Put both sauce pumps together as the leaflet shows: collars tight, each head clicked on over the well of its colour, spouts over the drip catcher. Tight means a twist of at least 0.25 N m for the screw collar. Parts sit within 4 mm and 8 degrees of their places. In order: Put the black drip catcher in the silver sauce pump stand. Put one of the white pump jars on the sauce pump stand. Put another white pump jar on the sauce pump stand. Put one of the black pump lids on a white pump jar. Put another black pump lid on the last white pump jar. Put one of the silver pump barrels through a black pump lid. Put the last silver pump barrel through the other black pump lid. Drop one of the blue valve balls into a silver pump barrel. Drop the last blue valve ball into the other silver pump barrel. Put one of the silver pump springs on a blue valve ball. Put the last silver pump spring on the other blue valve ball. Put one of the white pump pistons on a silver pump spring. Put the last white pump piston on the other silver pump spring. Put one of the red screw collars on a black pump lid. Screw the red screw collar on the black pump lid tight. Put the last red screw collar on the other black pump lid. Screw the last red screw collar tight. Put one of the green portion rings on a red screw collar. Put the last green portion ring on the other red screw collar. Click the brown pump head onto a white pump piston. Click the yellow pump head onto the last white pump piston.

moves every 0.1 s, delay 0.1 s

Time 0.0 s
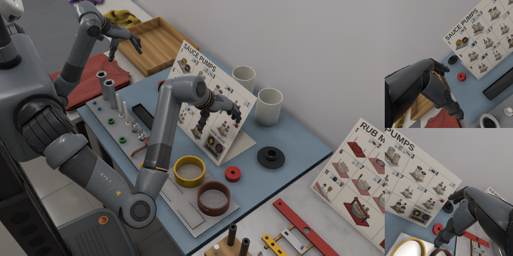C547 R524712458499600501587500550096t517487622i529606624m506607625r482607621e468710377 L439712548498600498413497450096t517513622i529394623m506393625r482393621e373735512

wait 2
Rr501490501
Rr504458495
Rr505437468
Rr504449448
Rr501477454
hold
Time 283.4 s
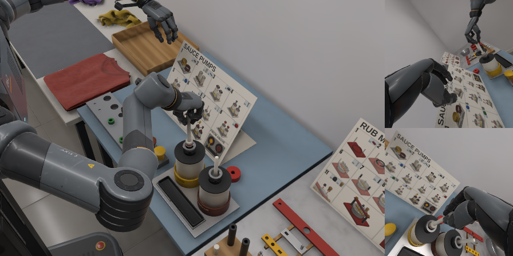C547 R501698446503600504582495557001t516536624i524551625m506556625r486543557e475638341 L481687537526594477428535560034t516479624i526428625m506428625r487460566e368648539

R500504499
R500504499
R500504500
R500503500
R500502499
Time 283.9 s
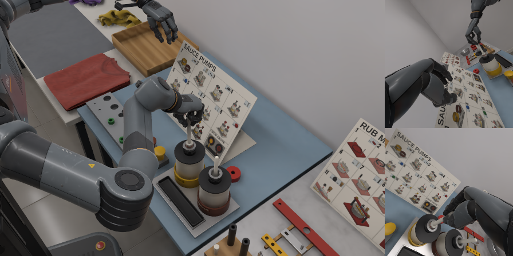C547 R501700446503600504582495557001t516536624i524551625m506556625r486543557e474639341 L481687537526594477428535560034t516479624i526428625m506428625r487460566e368648539

hold
Rt502512496
hold
hold
R499502500
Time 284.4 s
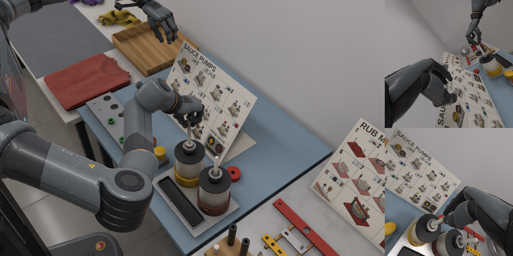C547 R501701446503600504582495557001t517536624i524551625m506556625r486543557e474639341 L481687537526594477428535560034t516479624i526428625m506428625r487460566e368648539

R499504500
R499507500
R500508500
R500509500
R500509500
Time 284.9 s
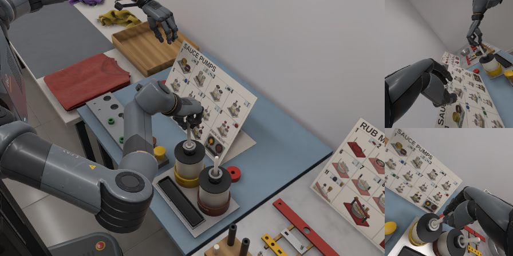C547 R501704446503600504582495557001t517536624i524551625m506556625r486543557e474641341 L481687537526594477428535560034t516479624i526428625m506428625r487460566e368648539

R499509500
R499508501
R500508501
R500508500
R500509499
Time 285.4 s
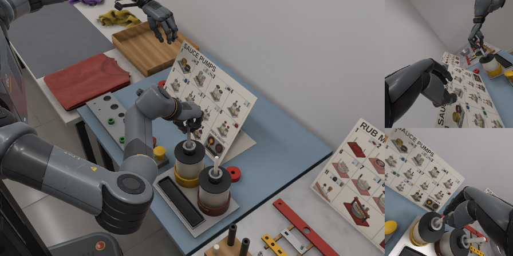C547 R501709446503600504582495557001t517536624i524551625m506556625r486543557e474644342 L481687537526594477428535560034t516479624i526428625m506428625r487460566e368648539

R500509500
R500507500
R499505500
hold
hold
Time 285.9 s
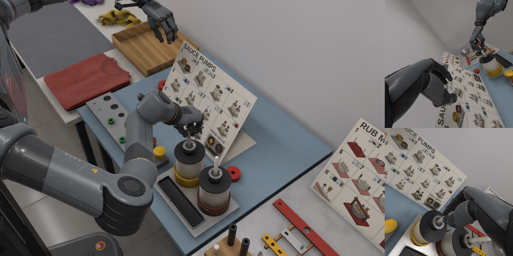C547 R501712446503600504582495557001t517536624i524551625m506556625r486543557e473646342 L481687537526594477428535560034t516479624i526428625m506428625r487460566e368648539

R500500499
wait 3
Rt501506499i500497499m500497499
Rt500499500i500499500m500499500
Ri500501500m500501500
Rt500499500i500502500m500502500
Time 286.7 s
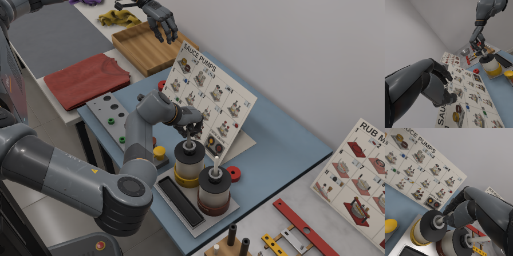C547 R501712446503600504582495557002t517535624i524552625m506556625r486543557e473646342 L481687537526594477428535560034t516479624i526428625m506428625r487460566e368648539

R500501500t500499500i500503500m500503500
Rt500498500i500503500m500503500
Rt500492499i501512499m500508499r500498504
Rt500488500i502516500m500513500r500497506
Rt500486500i502519500m500514500r500498507
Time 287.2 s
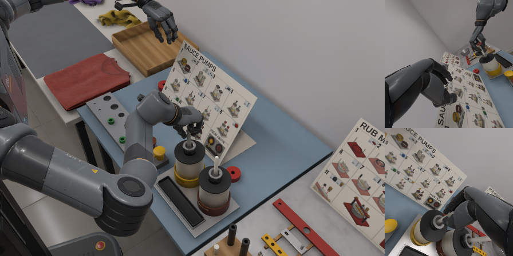C547 R501713446503600504582495557011t516531624i524556625m506561625r486543557e473646342 L481687537526594477428535560034t516479624i526428625m506428625r487460566e368648539

Rt500491500r500499505
Rr500500504
hold
hold
Rr500500501
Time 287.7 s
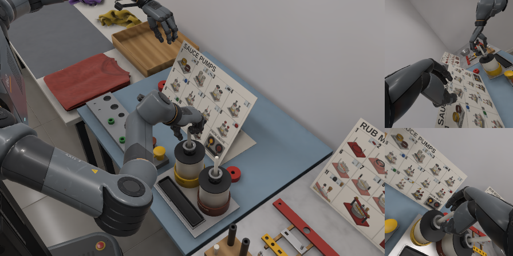C547 R501713446503600504582495557040t516518623i526575625m506575625r487540567e473646342 L481687537526594477428535560034t516479624i526428625m506428625r487460566e368648539

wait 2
R500496500
R501492500
R501487500e503490500
R500484500
R500483499
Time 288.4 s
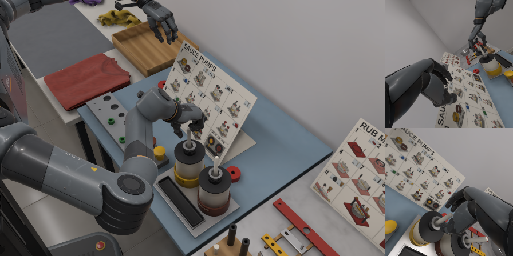C547 R501708446503600504582495557040t516518623i526575625m506575625r487540567e474643342 L481687537526594477428535560034t516479624i526428625m506428625r487460566e368648539

R500483499
R500482500
R500482500
R500485499
R500490499
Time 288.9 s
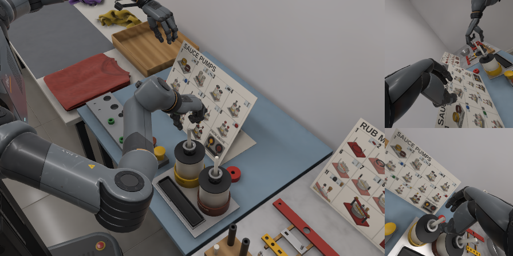C547 R501699446503600504582495557040t516518623i526575625m506575625r487540567e474639341 L481687537526594477428535560034t516479624i526428625m506428625r487460566e368648539

R500495500
hold
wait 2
L499500500
L498500499 B502500500
L496500498 B504500500
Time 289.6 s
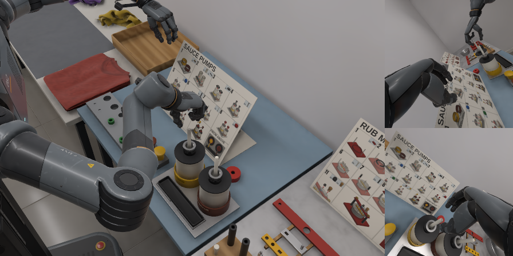C547 R501697446503600504582495557040t516518623i526575625m506575625r487540567e474638340 L481687537526594477428535560034t516479624i526428625m506428625r487460566e368648539

L494500498 B506500500
L493500498 B508500500
L491500497 B511500500
L489501496 B512500500
L488500496 B513500500
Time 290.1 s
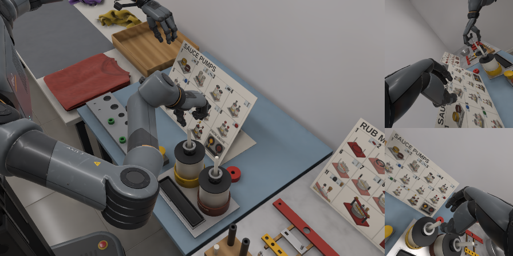C547 R505697448503600504582495557040t516518623i526575625m506575625r487540567e479638342 L481687537526594477428535560034t516479624i526428625m506428625r487460566e367646541

L487500494 B514500500
L486500494 B515500500
L485500495 B516500500
L485500495 B516500500
L485500494 B516500500
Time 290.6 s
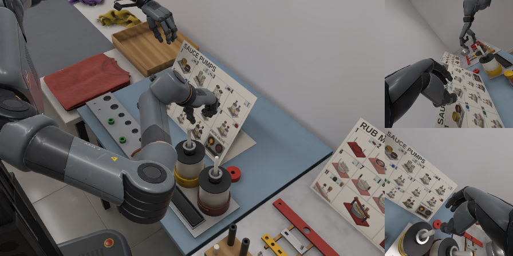C547 R512697450503600504582495557040t516518623i526575625m506575625r487540567e487638345 L480687537526594477428535560034t516479624i526428625m506428625r487460566e366644544

L486500494 B516500500
L486500495e487491499 B515500500
L487500495 B514500499
L487500495 B513500500
L488499496 B512500500
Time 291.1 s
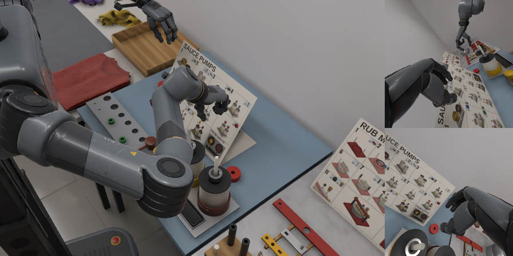C547 R520698453503600504582495557040t516518623i526575625m506575625r487540567e494638348 L481687537526594477428535560034t516479624i526428625m506428625r487460566e367640546

L491500497 B510500500
L493500497 B508500500
L494500497 B506500500
L496499498 B504500500
hold
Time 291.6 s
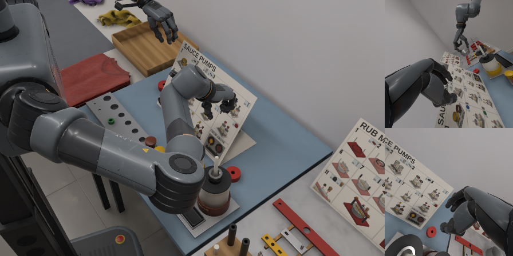C547 R524698455503600504582496557040t516518623i526575625m506575625r487540567e498638349 L481687537526594477428535560034t516479624i526428625m506428625r487460566e367638546

hold
hold
R502500498501497502500t500499500i500501500m500501500
R506501496501493504500t500497500i500503500m500503500
R511501494502490506500
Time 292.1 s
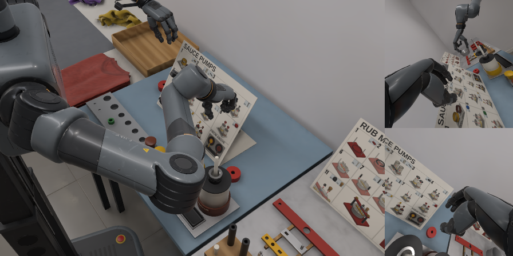C547 R525698454501600505580497560041t516518623i526576625m506576625r487540567e497637347 L481687537526594477428535560034t516479624i526428625m506428625r487460566e367638546

R513501493503487508500
R513500492504485508500t501498500i500502500m500502500
R513500492504485508500t501498500i500502500m500502500
R514500493504486509500t500496500i500503500m500504500
R514501493503486509500t500498500m500502500
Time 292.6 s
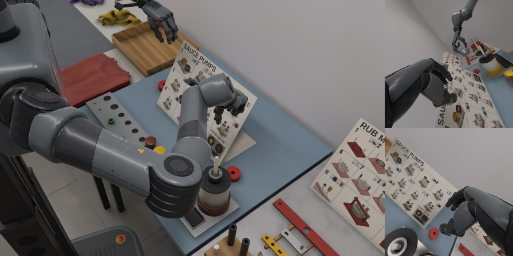C547 R531698450485599508563503578048t517514623i527579625m506579625r487540567e497630344 L481687537526594477428535560034t516479624i526428625m506428625r487460566e367638546

R514501492503485508500t500496500i500504500m500504500
R513501492504485508500t500498500i500502500m500502500
R512501492504486509500t500496500i500504500m500504500
R512501493503486509500t500498500i500502500m500502500
R512501493503485508500t500496500i500504500m500504500
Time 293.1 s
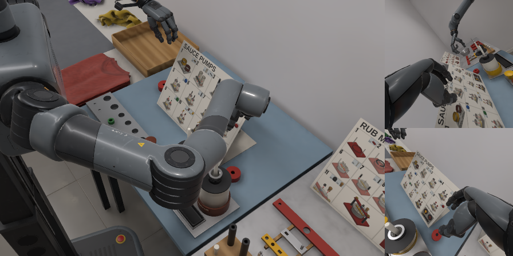C547 R538699447469595509542505591056t517510624i527583625m506584625r487540567e498630347 L481687537526594477428535560034t516479624i526428625m506428625r487460566e367638546

R512501494504485508500t500498500i500502500m500502500
R510501495503488507500t500496500i500503500m500503500e506509521
R507502496502491505500
hold
Ri500501500
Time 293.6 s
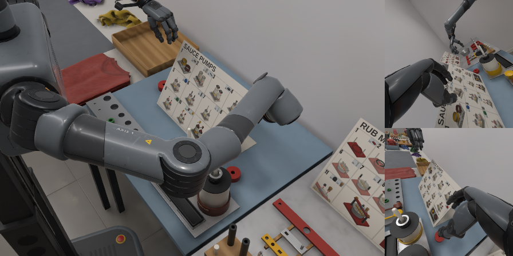C547 R543699444455589505518504598066t517505624i527588625m506588625r487540567e501636357 L481687538526594477428535560034t516479624i526428625m506428625r487460566e367638546

R499499499500500500500
hold
R500500500
R501502501
R500504501e500504501 L500499500e499502500
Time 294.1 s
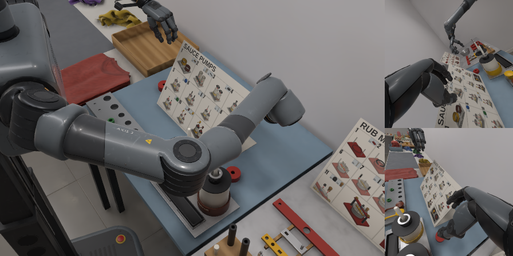C547 R543699443455589505518504598067t517505624i527588625m506588625r487540567e501636357 L481687537526594477428535560034t516479624i526428625m506428625r487460566e367638546

R500506500e500507500 Le499504500
R499509499e500509500 Le499505501
R500511499e500511500 Le499506501
R500514500e500514500 Le499507501
R500516500e500517500 Le499508501
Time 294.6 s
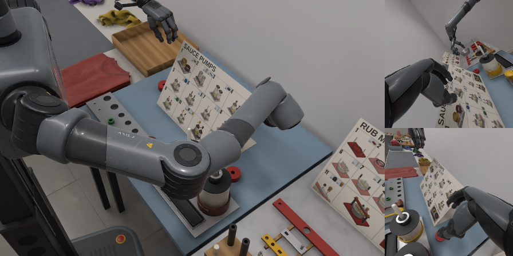C547 R543704443455589505518504598067t517505624i527588625m506588625r487540567e501642357 L481686537526594477428535560034t516479624i526428625m506428625r487460566e367641546

R500517500e500517500 Le499509501
R500519500e500518501 Le499510501
R500520500e500519501 Le499510500
R499520500e500519501 Le500510500
R500518500e500517501 Le500510500
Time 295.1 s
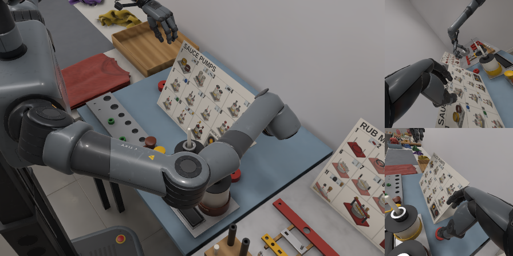C547 R543714443455589505518504598067t517505624i527588625m506588625r487540567e501651357 L481686537526594477428535560034t516479624i526428625m506428625r487460566e366646547

R500515500e501514500 Le500509500
R500517500e501517500 Le500511500
R500519500e500520500 Le500514500
R500519500e500519500 Le500513500
R500518500e500519500 Le500513500
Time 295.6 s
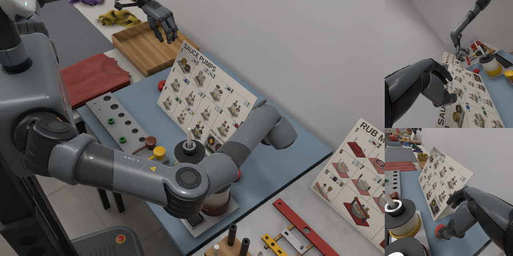C547 R543724444455589505518504598067t517505624i527588625m506588625r487540567e501661358 L481686537526594477428535560034t516479624i526428625m506428625r487460566e366652547

R500518499e500519500 Le501513500
R499517500e500517500 Le501512500
R500515500e501516500 Le501511500
R500513500e501516499 Le501513500
R500511500e500514499 L500501500e501512500
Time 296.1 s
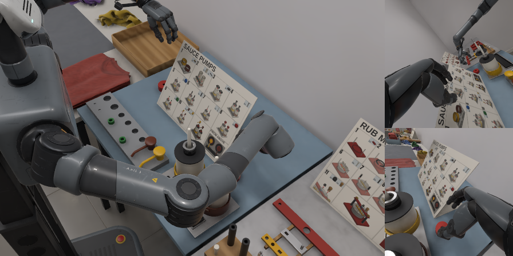C547 R543733444455589505518504598067t517505624i527588625m506588625r487540567e501670357 L481687537526594477428535560034t516479624i526428625m506428625r487460566e366659547

R500509500e500510500 Le501508500
R500506500
R499504499e500504500 Le501503499
hold
hold
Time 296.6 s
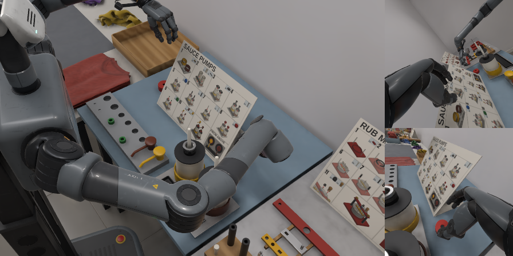C547 R543736444455589505518504598067t517505624i527588625m506588625r487540567e501673357 L481686537526594477428535560034t516479624i526428625m506428625r487460566e367661547

hold
R500505501
R499510501
R499516502
R499519503
